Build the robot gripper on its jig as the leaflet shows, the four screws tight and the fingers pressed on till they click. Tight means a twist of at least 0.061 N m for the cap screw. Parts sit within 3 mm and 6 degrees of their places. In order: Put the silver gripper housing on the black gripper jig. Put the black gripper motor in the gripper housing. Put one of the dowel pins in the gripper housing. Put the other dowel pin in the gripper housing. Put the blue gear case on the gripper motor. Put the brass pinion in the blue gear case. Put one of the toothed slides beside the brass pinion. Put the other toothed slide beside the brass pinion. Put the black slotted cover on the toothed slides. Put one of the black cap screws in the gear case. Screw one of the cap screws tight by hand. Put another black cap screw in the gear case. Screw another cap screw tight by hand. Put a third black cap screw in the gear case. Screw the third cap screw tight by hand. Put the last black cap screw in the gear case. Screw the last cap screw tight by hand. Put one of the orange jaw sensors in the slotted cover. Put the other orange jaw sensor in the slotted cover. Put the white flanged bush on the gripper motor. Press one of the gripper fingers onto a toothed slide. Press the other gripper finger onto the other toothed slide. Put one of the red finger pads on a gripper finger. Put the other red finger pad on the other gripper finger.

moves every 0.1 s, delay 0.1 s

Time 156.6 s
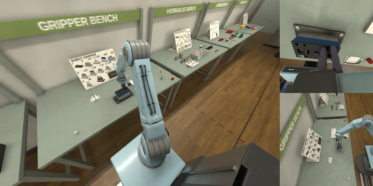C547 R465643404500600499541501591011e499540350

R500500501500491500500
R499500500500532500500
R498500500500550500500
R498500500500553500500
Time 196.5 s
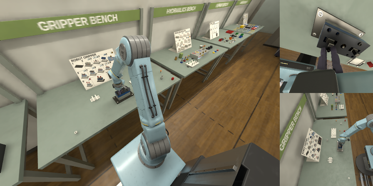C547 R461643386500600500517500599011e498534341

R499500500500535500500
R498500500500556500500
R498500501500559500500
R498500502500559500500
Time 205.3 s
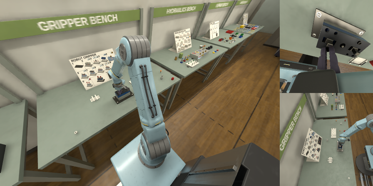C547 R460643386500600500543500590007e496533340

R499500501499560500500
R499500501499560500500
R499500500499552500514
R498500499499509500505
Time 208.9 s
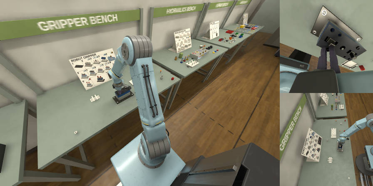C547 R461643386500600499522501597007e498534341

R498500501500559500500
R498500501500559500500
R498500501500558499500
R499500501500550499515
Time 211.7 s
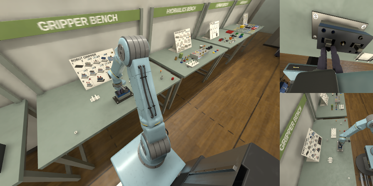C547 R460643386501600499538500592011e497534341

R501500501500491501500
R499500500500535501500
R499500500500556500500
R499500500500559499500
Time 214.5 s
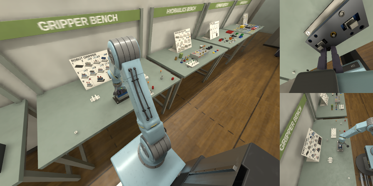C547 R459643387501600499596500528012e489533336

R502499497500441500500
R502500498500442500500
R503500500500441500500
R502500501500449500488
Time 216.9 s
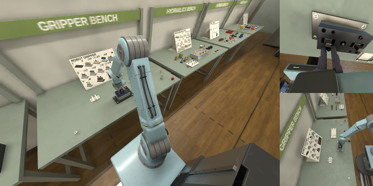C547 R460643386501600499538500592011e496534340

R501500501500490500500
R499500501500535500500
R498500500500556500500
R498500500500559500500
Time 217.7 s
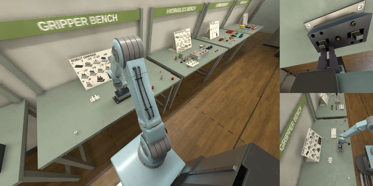C547 R460643387500600500590500544006e491533337

R498500499500510500505
R499500498500466500500
R501500499500445500500
R501500498500441500500
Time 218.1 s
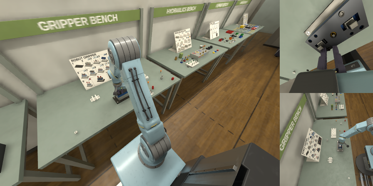C547 R459643387500600500596500528011e489533336

R502500498500441500500e521500511
R502500498500441500500
R503500500500441500500
R502500501500450500488
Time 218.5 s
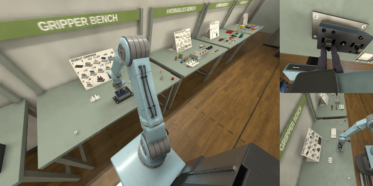C547 R460643386500600499538501593012e497534341

R501500501500491500500
R499500500500535500500
R498500500500556500500
R498500501500559500500
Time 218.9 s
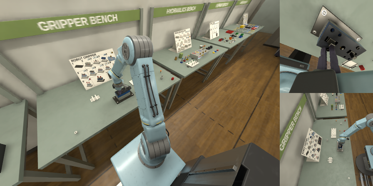C547 R461643386500600499522501598007e499534342

R498500501500560500500
R498500501500559500500
R499500501500559500500
R499500501500551500514
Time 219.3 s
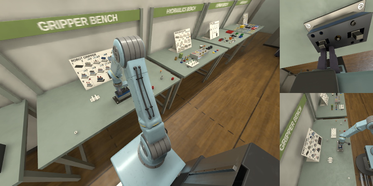C547 R460643387500600500590500544007e491533338

R498500499499509500504
R499500498499465500500
R501500498500445500500
R501500498501441500500
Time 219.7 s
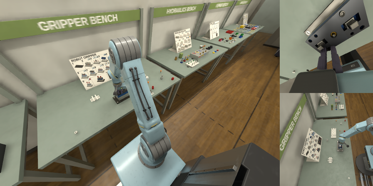C547 R459643387500600499596500528011e489533337

R502500498500441500500
R503500499500441500500
R502500500500441500500
R502500501500450500489
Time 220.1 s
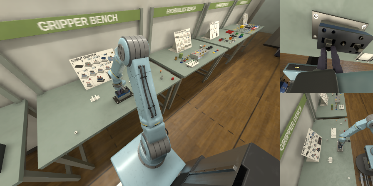C547 R460643386501600499538501593011e497534341

R501500501500491501500
R499500500500535501500
R498500500500556500500
R498500500500560499500
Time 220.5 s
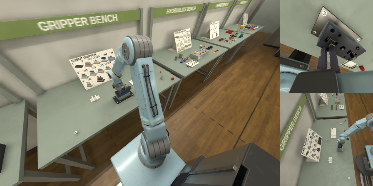C547 R460643386500600499521501598007e499534342

R499500500500560499500
R499500500499560500500
R499500501499560500500
R499500500499552500514
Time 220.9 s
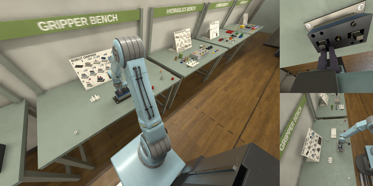C547 R460643387500600500589500545007e491533337

R498499499500511500505
R499499498500467500500
R501500498500445500500
R501500498500442500500
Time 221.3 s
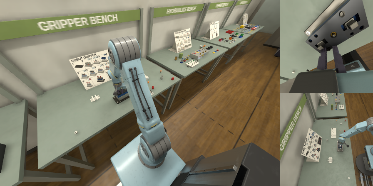C547 R459643387500600500596500529012e489533337

R501500498500442500500e520501511
R502500498500441500500
R503500500500442500500
R502500501500449500488
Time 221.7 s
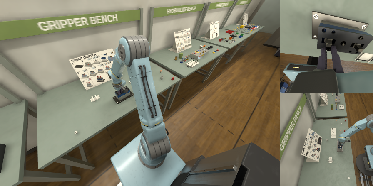C547 R460643386500600499538501592012e497534341

R501500501500491500500
R499500500500535500500
R498500500500555500500
R498500500500560500500
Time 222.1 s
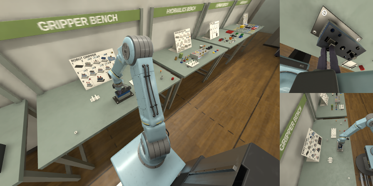C547 R460643386501600499522501598007e499534342

R498500501500560500500
R498500501500560500500
R499500501500560500500
R499500501499551500514
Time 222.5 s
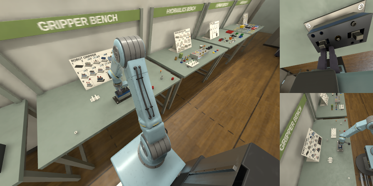C547 R460643387500600500590500544007e491533338

R498500499499510500505
R499500498500466500500
R501500498500446500500
R501499498500441500500
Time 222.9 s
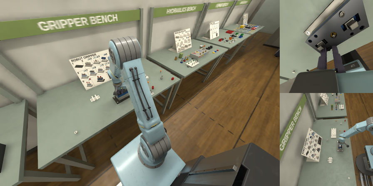C547 R459643387500600499596500528012e490533337

R502500498500441500500
R503500498500441500500
R502500500500442501500
R502500501500445501500
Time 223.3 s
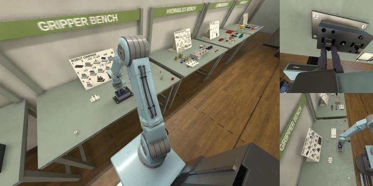C547 R460643386501600499538501592012e497534341

R502500501500466500500
hold
hold
hold
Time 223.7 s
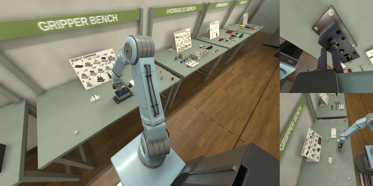C547 R461643386501600499486501599012e501534343

R499500500500525500488
R498500500501549500500
R497500501501558500500
R498500501500559500500
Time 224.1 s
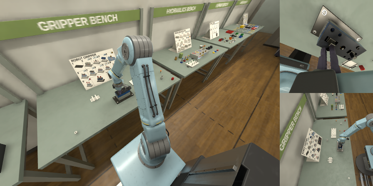C547 R461643386501600499522501598008e498534341

R498500501500559500500
R498500501500559500500
R499500501500559500500
R499500501499553500515
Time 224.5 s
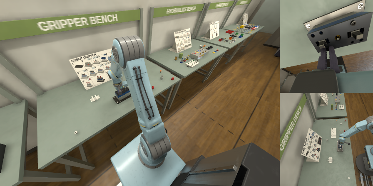C547 R460643387500600500590500544007e491533337

R499500500499525500504
R499500499500496500500
R500500500500483500500
R500500500500480500500
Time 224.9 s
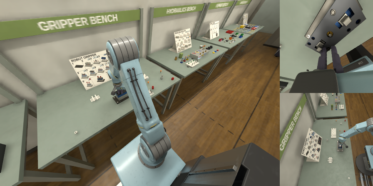C547 R460643387500600500600500504011e487533335

R500500499500480500500
R500500498500477500500
R500500498500464500500
R501500498500450500500
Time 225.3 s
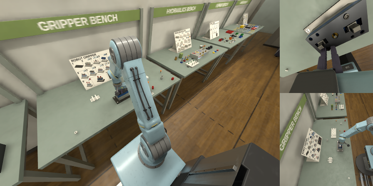C547 R460643387500600499594500535011e490533337

R502500499500443500500e521501511
R502500499500441500500
R503500500500442500500
R502500500500449501489
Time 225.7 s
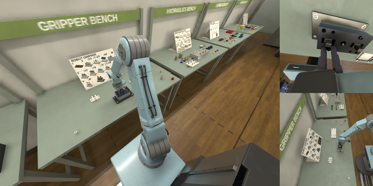C547 R460643386501600499538500592011e497534341

R501500501500491501500
R499500501500536500500
R498500500500555500500
R498500501500558500500
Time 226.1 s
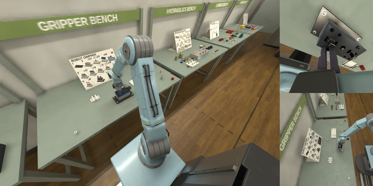C547 R461643386500600499523501597007e499534342

R498500501500559499500
R498500501500559499500
R499500501500559500500
R499500501500551500514
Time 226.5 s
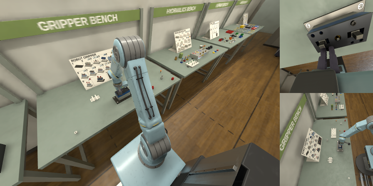C547 R460643387501600500590499544007e491533338

R498500500499509500505
R499500498499465500500
R502500498500445500500
R501500498500441501500
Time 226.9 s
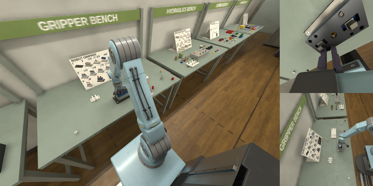C547 R460643387501600499596500528012e490533337

R501500498500441501500
R502500499500441500500
R503499499501441500500
R502500501500449500488
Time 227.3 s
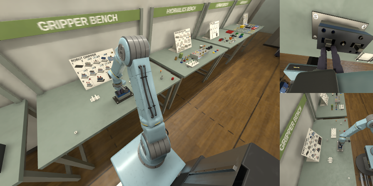C547 R460643386500600499539501592012e497534341

R501500501500490500500
R499500501500535500500
R498500500500556500500
R498500501500560500500
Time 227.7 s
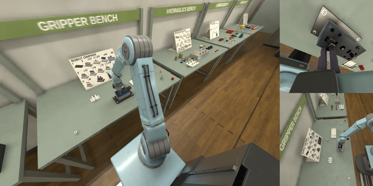C547 R461643386500600499522501598007e499534342

R498500501500559500500
R498500501500558500500
R498500501500559500500
R499500501500551500514
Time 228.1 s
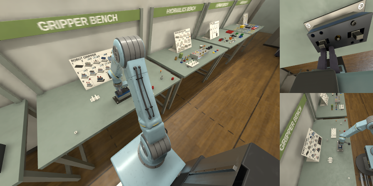C547 R460643387500600500590500544007e491533337

R498500500500509500505
R498500498499465500500
R501500498499444500500
R502500498500442500500
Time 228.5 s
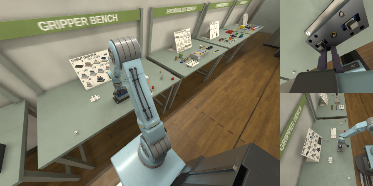C547 R459643387500600499596500529012e489533337

R502500498501442500500
R502499498501441500500
R502499500500441500500e521502512
R502500501500449500488
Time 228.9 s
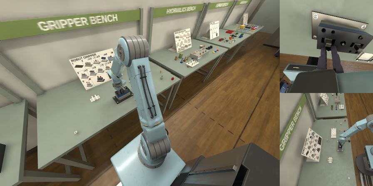C547 R460643386501600500538500592012e497533340

R501501501500491501500
R499500500500535500500
R499500500499556500500
R499501500500560500500
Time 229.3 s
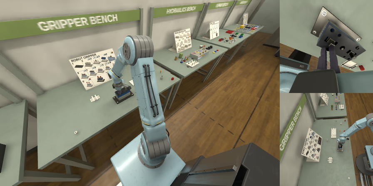C547 R460643386500600500522500598007e499534342

R499501500500560500500
R499501500499560500500
R499501500499560500500
R499500500499553500515
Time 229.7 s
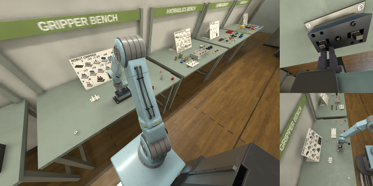C547 R460643387500600500589500545006e492533338

R499500499499510500505
R499500498499466500500
R501500498500446500500
R501500498500442500500
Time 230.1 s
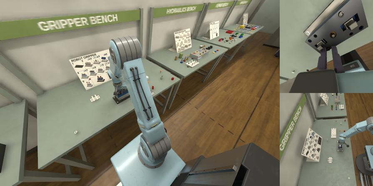C547 R460643387500600499596500529011e490533337

R501500498500441500500
R502500499500441500500
R502500499500441500500
R502500501500445501500
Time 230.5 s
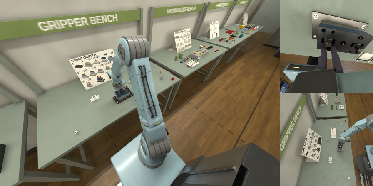C547 R460643386501600499538501592012e497534341

R502500501500467501500
R501500500500489500500
hold
hold
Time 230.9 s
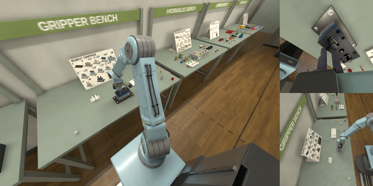C547 R461643386500600499486501599012e502534344

R499500500500525500488
R498500500500550500500
R498500501500558500500
R499500501500558500500
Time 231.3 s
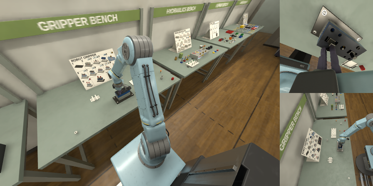C547 R460643386500600499523501597007e499534342

R498500501500558500500
R498500501500559499500
R499500501500559499500
R499500501500551500514
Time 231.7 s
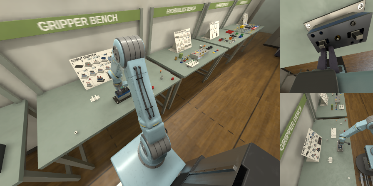C547 R460643387500600500590500544006e491533338

R498500500499509500505
R499500498499465500500
R501500498500445500500
R502500498501441500500
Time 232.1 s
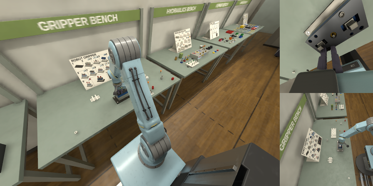C547 R460643387501600499596500528011e489534337

R502500498500441500500
R502500498500441500500
R502500500500442501500e521502511
R502500501500450501489
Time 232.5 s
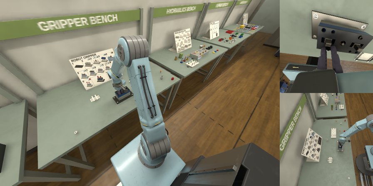C547 R460643386501600500538500593011e497533340

R501500501500491500500
R499500500500535500500
R498500500500556500500
R498500500500560500500
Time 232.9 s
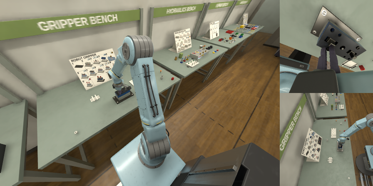C547 R461643386500600500522500598007e499534342

R498500501499560500500
R500500500500495500500
hold
hold
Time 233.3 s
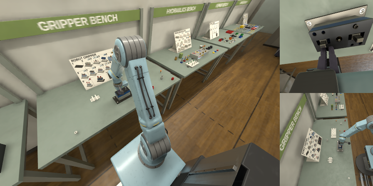C547 R460643387500600500570500571006e494533339

hold
hold
R500500498500483500514
R501500497500466499505
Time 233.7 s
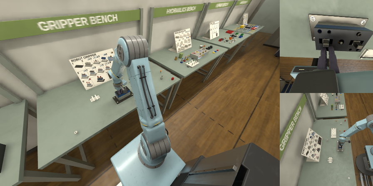C547 R460643387500600500559500581006e495533340

R502500499500460499500
R501501500500463500481
R501501501500478500500
R500501500500492500500
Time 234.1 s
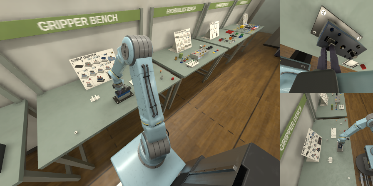C547 R461643386501600500509500600008e499534342

hold
hold
hold
R499501499500515500500
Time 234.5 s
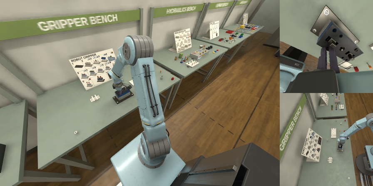C547 R461643386501600500501500600006e500534342

R499501499500529500500
R499501500500534500500
R499501500499533500500
R499501500500526500500
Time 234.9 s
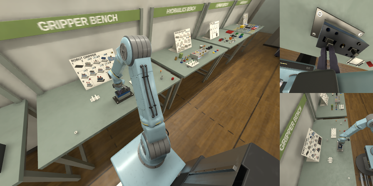C547 R461643386501600500534500594006e497534341

R499501499500517500500
R499501499500513500500
R499501499500512500500
R499501499500512500500
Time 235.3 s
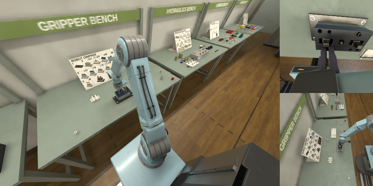C547 R460643387501600500560500580006e495533339

R499501499499512500500
R499501500499512500500
R500500500500496500500
R500500500501491500500
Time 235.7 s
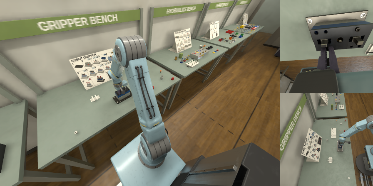C547 R460643387501600500572499569006e493533339

hold
hold
hold
R500500500500500500514
R500500500500500500509
